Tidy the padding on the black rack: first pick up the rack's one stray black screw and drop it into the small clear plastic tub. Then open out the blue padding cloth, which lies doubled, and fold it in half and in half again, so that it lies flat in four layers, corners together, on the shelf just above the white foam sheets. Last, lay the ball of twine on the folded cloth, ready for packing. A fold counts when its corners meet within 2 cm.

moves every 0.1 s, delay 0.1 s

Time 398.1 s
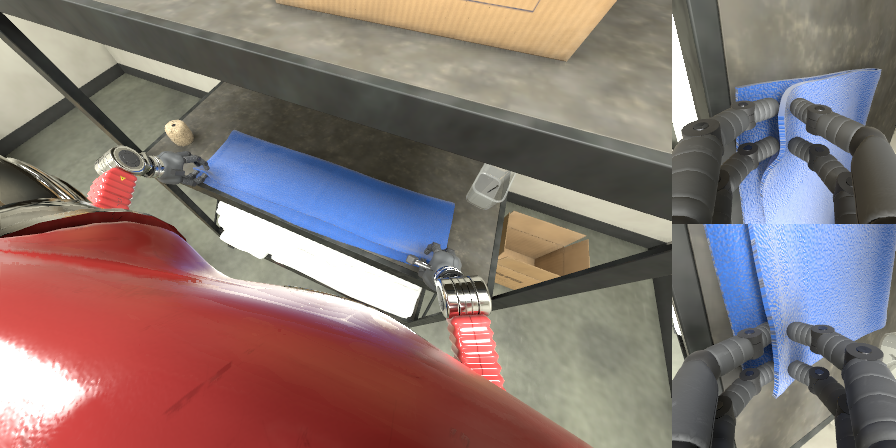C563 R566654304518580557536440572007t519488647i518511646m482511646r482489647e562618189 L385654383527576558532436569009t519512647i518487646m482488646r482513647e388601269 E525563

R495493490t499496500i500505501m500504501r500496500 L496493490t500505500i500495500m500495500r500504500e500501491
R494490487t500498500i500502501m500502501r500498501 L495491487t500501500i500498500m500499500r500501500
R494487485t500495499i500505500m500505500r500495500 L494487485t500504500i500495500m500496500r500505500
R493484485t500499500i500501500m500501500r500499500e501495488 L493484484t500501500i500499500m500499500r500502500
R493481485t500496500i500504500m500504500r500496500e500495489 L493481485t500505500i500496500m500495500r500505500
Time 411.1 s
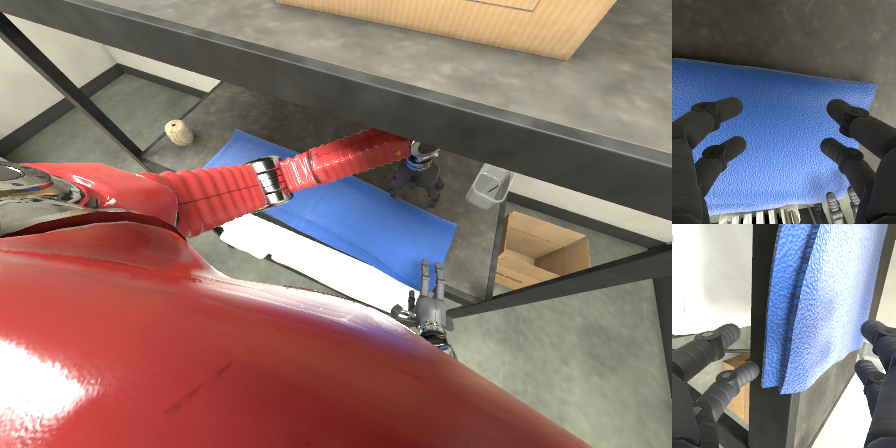C563 R560664288520559579515419557094t518459647i518569647m482570646r482471647e553606164 L555635343522597504589482457065t519541647i518460646m482460646r482541647e464595324 E525563

R500496500497500501500t500501500r500504500 L518506489502501503500t500496500i500506500m500506500r500494500e519494499
R500496500497500501500t500502500r500505500 L518506489502501503500t500498500i500501500m500501500r500499500e519491502
R499495500497500501500r500504500 L518507490502501503500e520492500
R500495501497500500500t500502500r500505500 L518507490502501503500i500499500m500499500r500501500
R500495501497500500500r500504500 L518506489502501503500
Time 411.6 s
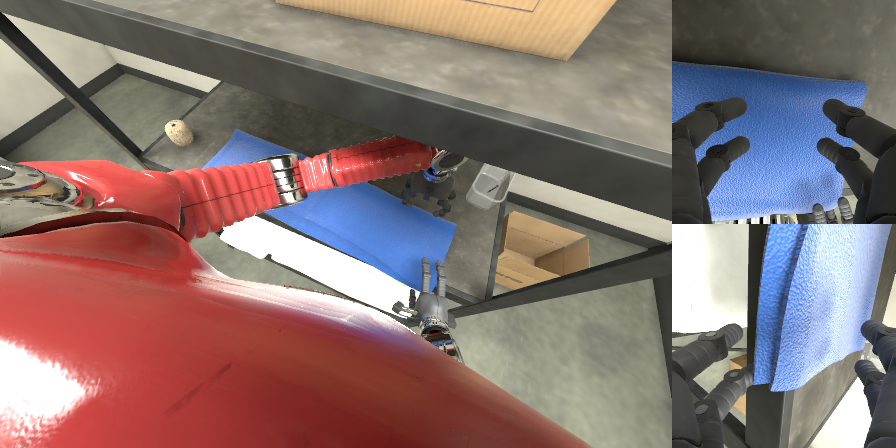C563 R560662289519563575516423561092t518461647i518569647m482570646r482478646e557607165 L564639338517598507589488455060t519538647i518462646m482462646r482538647e475592323 E525563

R500495500t500502500r500505500 L518506489502501503500t500499500r500499500
R500495500499500501500t500505500r500504500 L517507490502501503500i500501500m500501500e520492495
R500494500t500509500r500505500 L516508490502501503500e519489498
R500494501t500511500r500505500 L513509493501501503500r500499500e517491497
R500494501t500511500r500501500 L511509494500500503500m500501500
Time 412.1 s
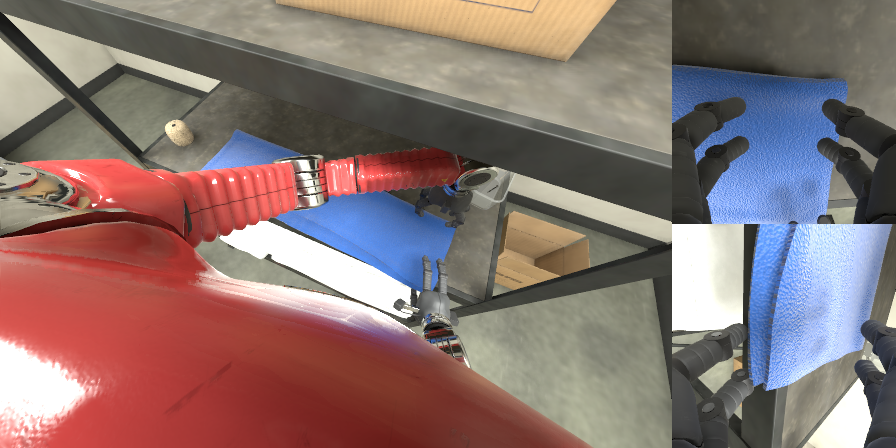C563 R560660289519565573517424563085t518468647i518569647m482570646r482483647e558607165 L573644333511599511588495453059t519537647i518462646m482462646r482538647e486588321 E525563

R500494501t500511500r500500499 L509510495500500503500
R500495501t500505500 L508510496500500503500t500499500i500501500m500501500r500499500
R500497500t500505500 L507510496499500502500
Rt500505500r500501500 L505508496499500502500
R500498499 L503505498e507496499
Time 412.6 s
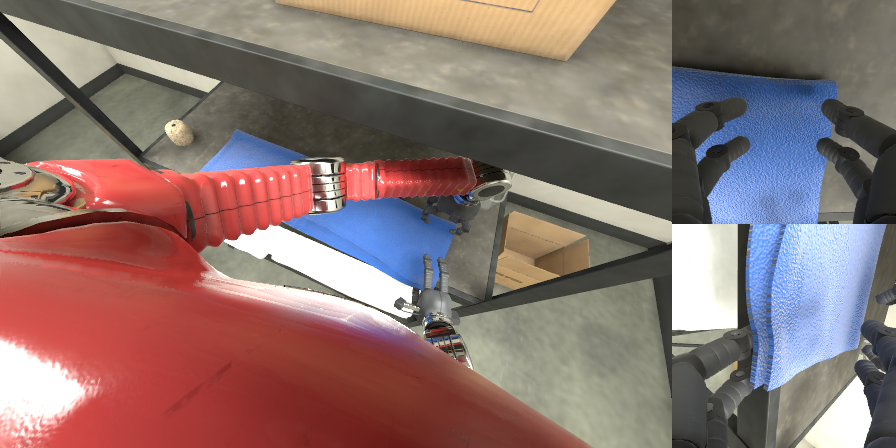C563 R560658289519565573517424563073t518480647i518569647m482570646r482482647e558607165 L577650331505599509588500453058t519537647i518463646m482463646r482537647e493586316 E525563

Rt500505500r500501500
Rt500505500r500500499
R499499500t500505500
Rt500505500
Rt500505500r500499501
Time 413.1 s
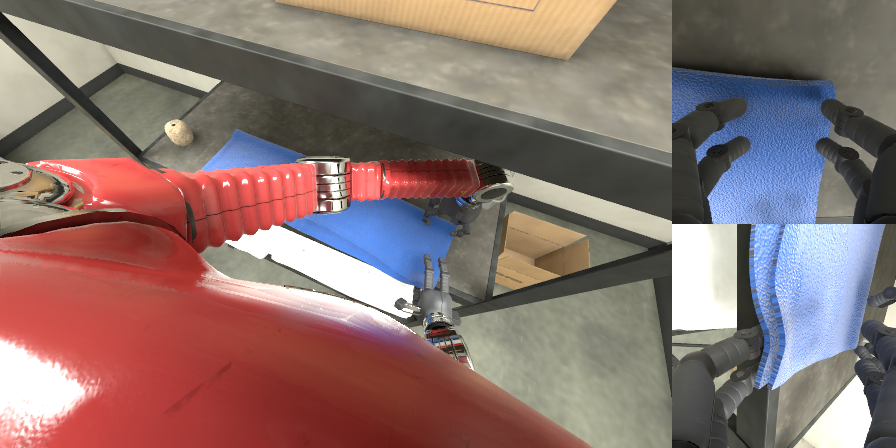C563 R560658289519565573517424563065t518488647i518569647m482570646r482482646e558607165 L578651331505599509588500453058t519537647i518463646m482463646r482537647e494585317 E525563

Rt500505500
Rt500505500r500499501
Rt500505500
Rt500505500
Rt500505500
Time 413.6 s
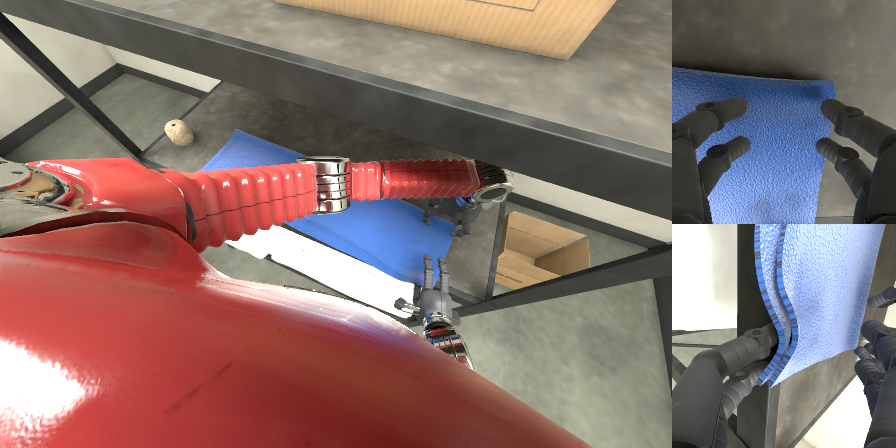C563 R560658289519565573517424563058t518495647i518569647m482570646r482481647e558607165 L578651331505599509588500453058t519537647i518463646m482463646r482537647e494585317 E525563

Rt500509495i500483503m500482503r500516494
Rt500519488i500460503m500460503r500533484
Rt500524482i500447498m500446498r500541475
Rt500515490i500465497m500465498r500531483
Rt500507497i500472489m500472490r500520492
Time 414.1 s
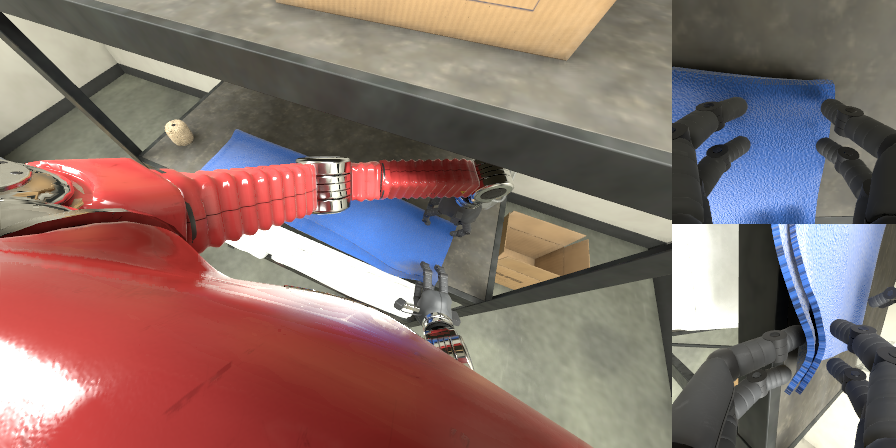C563 R560658289519565573517424563000t518517634i518530649m482528649r482513631e558607165 L578651331505599509588500453058t519537647i518463646m482463646r482537647e494585317 E525563

Ri500476489m500480490r500514499
Rt500505497i500473488m500477489r500514497
Rt500506497m500473489r500512496
Rt500507496i500470488m500469488r500510494
Ri500469487m500467487r500510494
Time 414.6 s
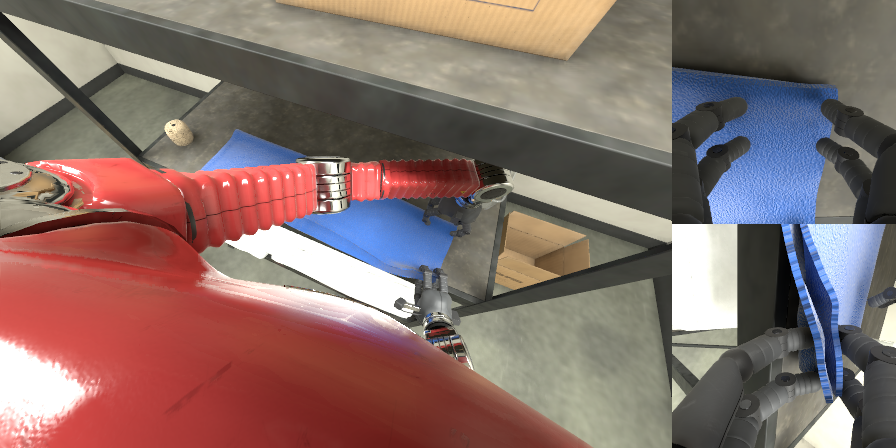C563 R560658289519565573517424563000t518517636i518531648m482533648r482523630e558607165 L578651331505599509588500453058t519537647i518463646m482463646r482537647e494585317 E525563

Rt500508495i500468486m500466486r500511493 L500502499
Ri500466485m500465485r500511492 L500506499
Rt500508494m500464485 L500508499
Rr500511492 L500509499499500501500
L500508499
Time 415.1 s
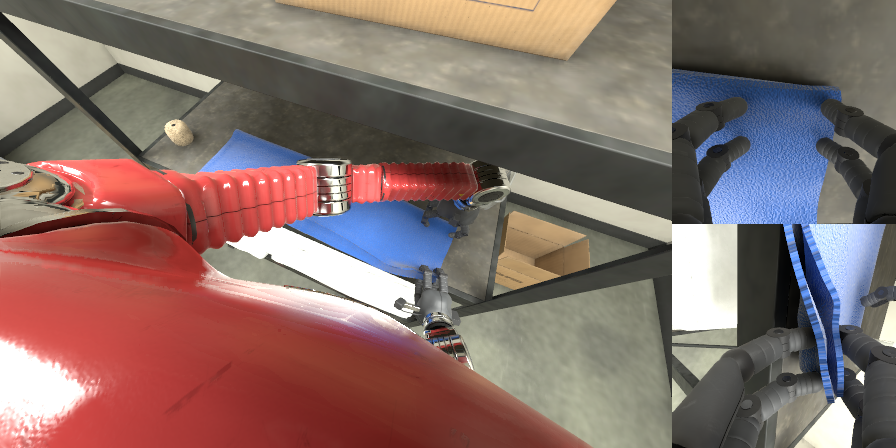C563 R560658289519565573517424563000t518518635i518531647m482533647r482523630e558607165 L578654330504600509588501453058t519537647i518463646m482463646r482537647e495585315 E525563

Rt500508495 L500508499
L500505499
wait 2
Lt500499500i500501500m500501500r500499500
L499500500t500495500i500504500m500504500r500495500
Li500505500m500505500
